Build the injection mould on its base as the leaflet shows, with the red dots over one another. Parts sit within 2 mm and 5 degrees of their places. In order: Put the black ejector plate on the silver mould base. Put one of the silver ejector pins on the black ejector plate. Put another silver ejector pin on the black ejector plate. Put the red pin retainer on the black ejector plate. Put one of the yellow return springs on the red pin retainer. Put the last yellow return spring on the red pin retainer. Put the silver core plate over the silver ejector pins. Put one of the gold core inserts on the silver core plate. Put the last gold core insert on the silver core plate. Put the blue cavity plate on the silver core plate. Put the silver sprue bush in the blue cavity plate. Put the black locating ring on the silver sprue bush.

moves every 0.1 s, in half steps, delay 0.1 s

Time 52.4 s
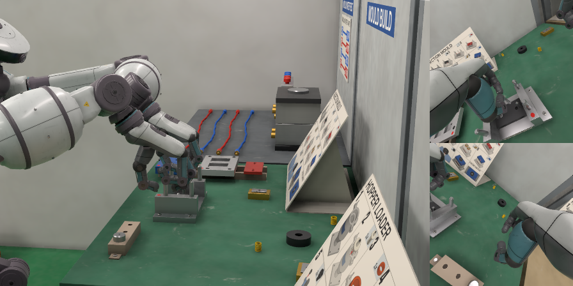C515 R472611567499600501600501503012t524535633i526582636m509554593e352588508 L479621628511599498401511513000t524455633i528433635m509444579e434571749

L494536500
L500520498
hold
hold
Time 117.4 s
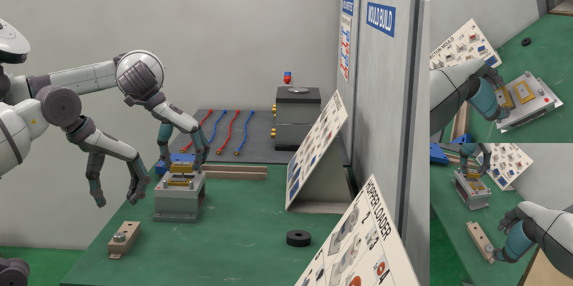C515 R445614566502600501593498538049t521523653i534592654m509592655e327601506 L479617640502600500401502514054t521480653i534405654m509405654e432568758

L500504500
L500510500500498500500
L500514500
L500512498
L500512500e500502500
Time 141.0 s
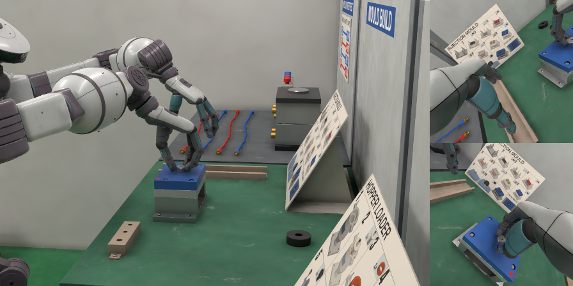C515 R477614633507600500599493512017t521540653i534576654m508579654e394568527 L482609700501600500405500530118t522511653i534373655m509373655e405572811

hold
Rt500518495i499492498m500489496
Rt500506498i499497499m500496498
Rt500499500i500501500m500501500
hold
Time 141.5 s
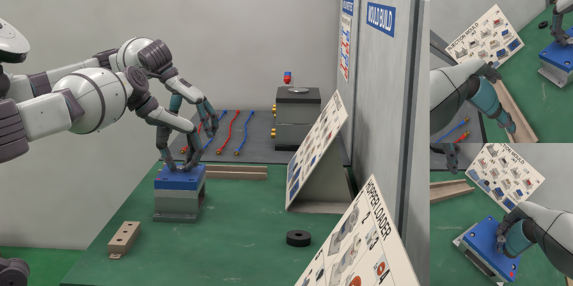C515 R477614633507600500599493512018t521540653i534576654m509580654e394568527 L482609700501600500405501530118t522511653i534373655m509373655e405572811

Rt500499500i500501500
Rt500499500m500500499
Rt500496500i500502500m500502500
Rt500491501i500508500m500507500
Rt500485501i500513500m500511500
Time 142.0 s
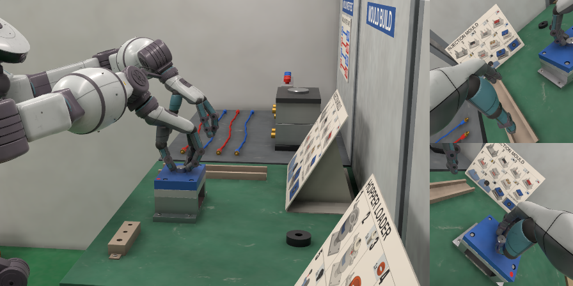C515 R477614633507600500599493512022t521538652i534578654m508582654e394568527 L482609700501600500405501530118t522511653i534373655m509373655e405572811

Rt500480501i500513500m500512500
Rt500477500i500511500m500511500
Rt500476499i500510500m500510500
Rt501478498i500510500m500509500
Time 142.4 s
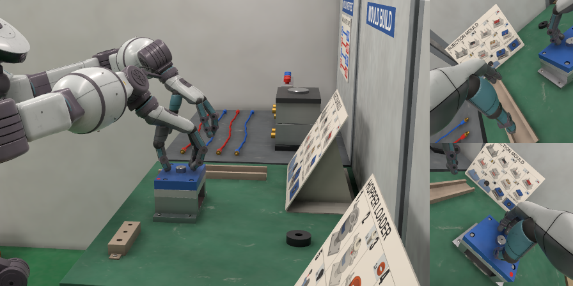C515 R477614633507600500599493512052t521522653i534593654m509595654e394568527 L481609700501600500405501530118t522511653i534373655m509373655e405572811

Rt501483498m500505500
Rt500491499m500501500
Rt499506501
Rt499513502
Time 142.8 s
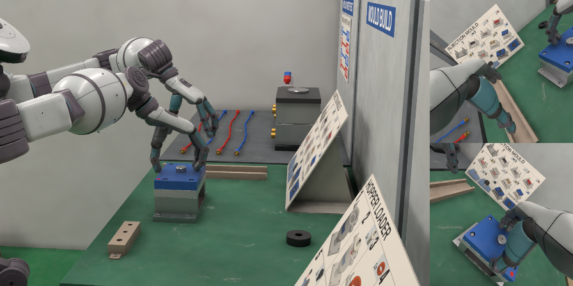C515 R477615633507600500599494512083t522500651i534602654m509603654e394568527 L482609700501600500405500530118t522511653i534373655m509373655e405572811

R500498500
R500496500t500508501
R502480500t500508501
R504462500t500508500
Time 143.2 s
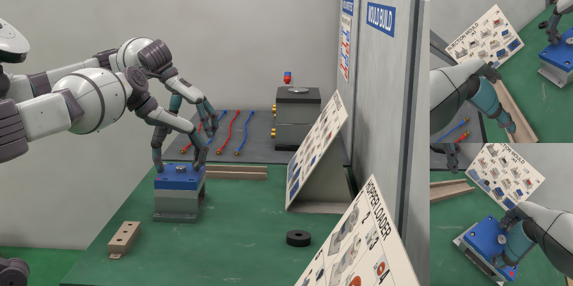C515 R476614633507600500599493512074t521508653i534603654m509603654e394568527 L481609700501600500405501530118t522511653i534373655m509373655e405572811

R508448494t500503500e500490502
R518446486t500499500
R534462472
R550486460500500502500
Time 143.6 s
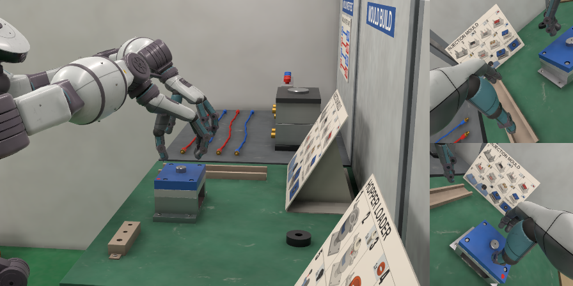C515 R478605632507600500599493512068t521515653i534603654m509603654e393566527 L482609700501600500405501530118t522511653i534373655m509373655e405572811

R564512448
R572530440500500502500
R576538436e502524496
R576536438500500500500e506526498
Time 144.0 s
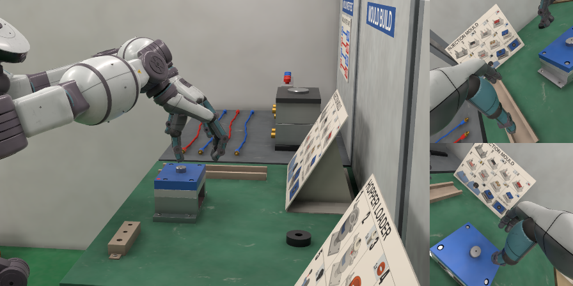C515 R491606622505600500599495512069t521513653i534603654m509603654e393567527 L482609700501600500405501530118t522511653i534373655m509373655e405572811

R576536438500500500500
R576536438500500500500
R576536436500500500500
R576536436500500500500
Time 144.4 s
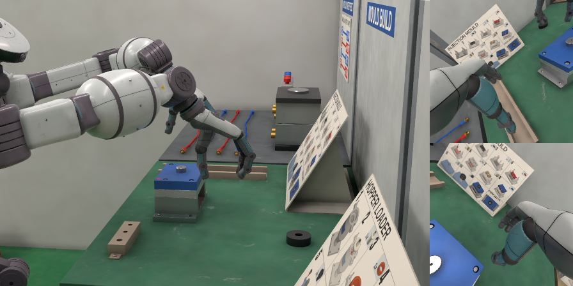C515 R507613609503600500599497512069t521513653i534603654m509603654e395571527 L482609700501600500405501530118t522511653i534373655m509373655e405572811

R578536438
R578536438500500500500e524516514
R576536438
R576538438500500500500
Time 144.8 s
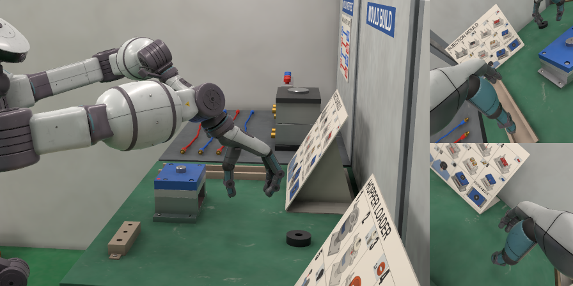C515 R523620595502600500599498513069t521513653i534603654m509603654e400573530 L482609700501600500405501530118t522511653i534373655m509373655e405572811

R578536438500502500500
R576536440
R568532446498500500500
R556530456
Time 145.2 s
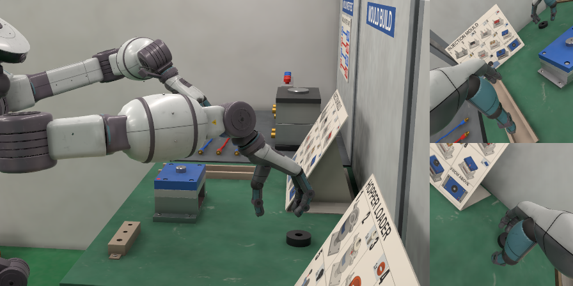C515 R540627582500600501599500512069t521513653i534603654m509603654e407575536 L482609700501600500405501530118t522511653i534373655m509373655e405572811

R536526472e524518518
R518526484
R506516494
hold
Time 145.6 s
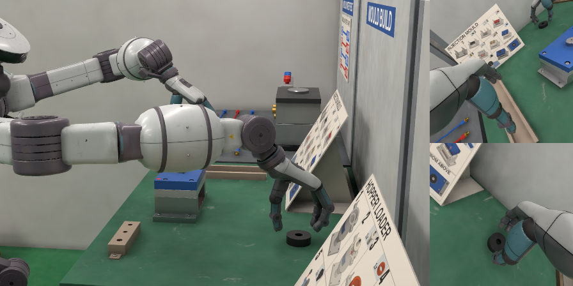C515 R548633576500600500599500513069t521513653i534603654m509603654e413578540 L482609700501600500405500530118t522511653i534373655m509373655e405572811

hold
hold
hold
R500512500
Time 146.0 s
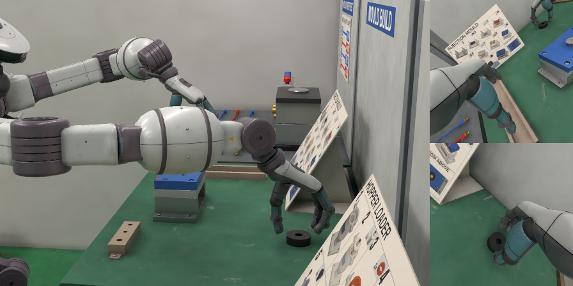C515 R548634575500600500599500513069t521513653i534603654m509603654e413578540 L482609700501600500405501530118t522511653i534373655m509373655e405572811

R500522500502500500500
R500528500
R502522500
R500514502
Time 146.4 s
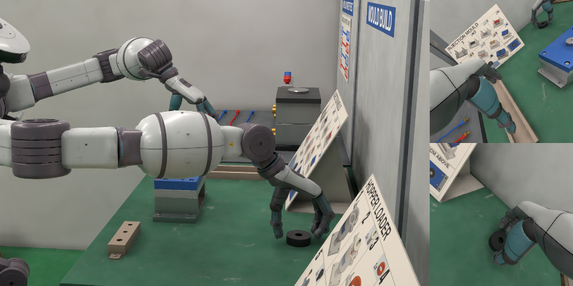C515 R548638575500600501599500513069t521513653i534603654m509603654e413580540 L482609700501600500405501530118t522511653i534373655m509373655e405572811

R500504502
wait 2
Rt500501500i500498500m500498500
Rt500504500i500495500m500495500
Ri500495500
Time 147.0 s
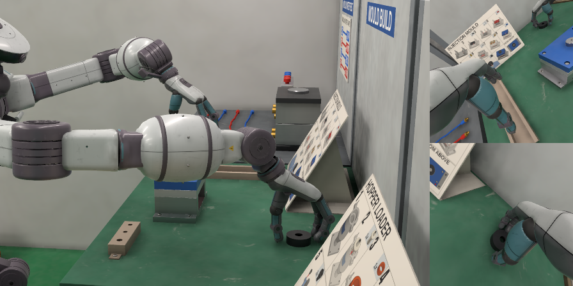C515 R548639576500600501599500513069t521513653i534603654m509602654e413580540 L482609700501600500405501530118t522511653i534373655m509373655e405572811

Rt500504500i500495500m500495500
Rt500504500i500495500m500495500
Rt500504500i500495500m501495500
Rt500504500i500495500m501495500
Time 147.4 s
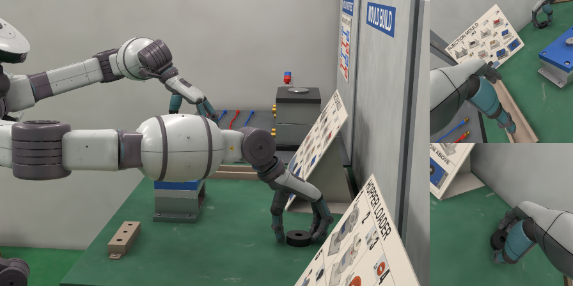C515 R548639576500600501599500513058t521518654i534596654m509596655e413580540 L482609700501600500405501530118t522511653i534373655m509373655e405572811

Rt500504500i500495500m501500500
Rt500504500i500495500m500501500
Rt500504499i499499500m499497499
Rt501514498i499494499m499491498
Rt502524495i498489498m499487497
R500498500t502527494i499487497m500487496
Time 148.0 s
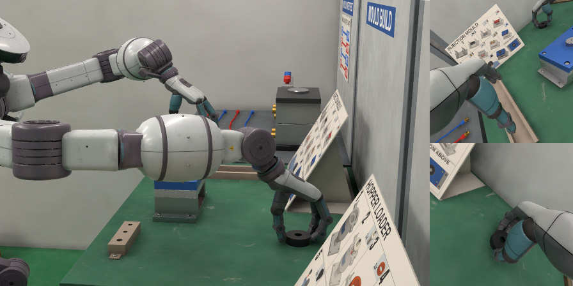C515 R548639576500600501599500513050t521522653i534592655m509593654e413580540 L482609700501600500405501530118t522511653i534373655m509373655e405572811

R500486500t502528494i499486497m500486496
R496470504
R484454514
R468446528
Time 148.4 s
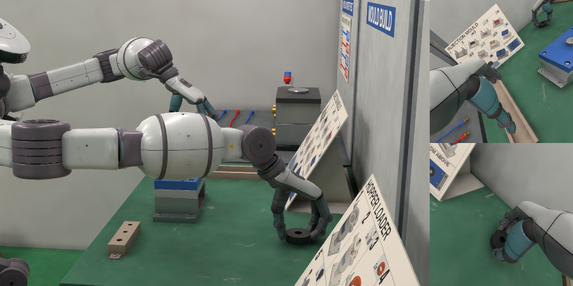C515 R548637576500600501599500513048t522523653i534590654m509593654e413579540 L482609700501600500405500530118t522511653i534373655m509373655e405572811

R448450542e472486476
R432460554
R424466560
R424464562
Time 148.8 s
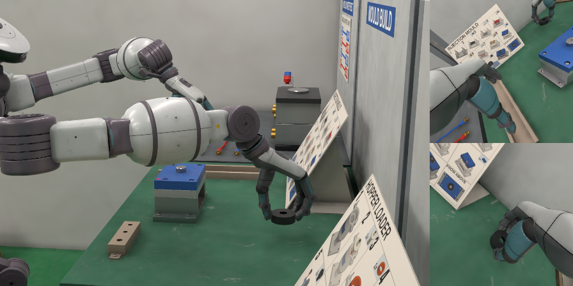C515 R538628584501600500599499512048t522523653i534590654m509593654e407576535 L482609700501600500405500530118t522511653i534373655m509373655e405572811

R424462564
R424462564
R424464562e478490486
R424464562e480490488
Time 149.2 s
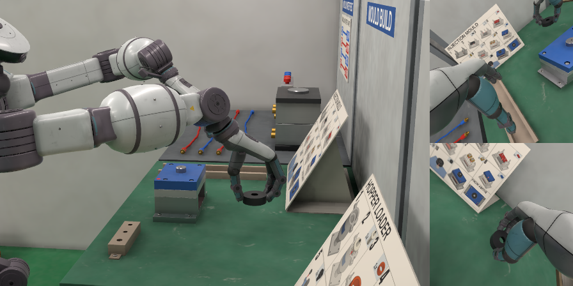C515 R522621597501600500599499512048t522523653i534590654m509593654e399572530 L482609700501600500405500530118t522511653i534373655m509373655e405572811

R424464562e486492492
R424462564
R422464564
R424462564
